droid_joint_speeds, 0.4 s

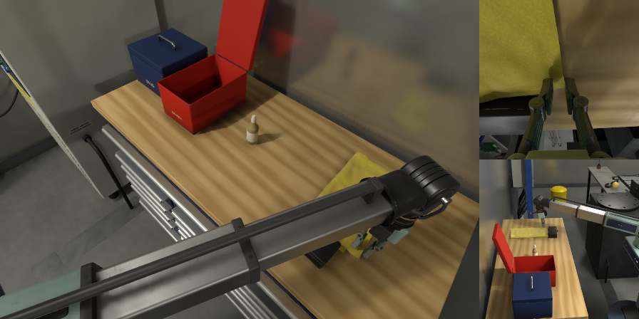R joints 27 95 192 205 -4 -105 -24, 772 -384 29, -17 1 -98, -6 -100 0, 17. Torso joints 678. Base. Camera 393 -322 624, 48 42 -77, 69 -73 3

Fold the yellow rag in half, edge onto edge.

[-0.01, -0.02, -0.002, -0.002, 0.00, 0.02, 0.01, 0.91, 0.000, 0.000, 0.000, 0.000]
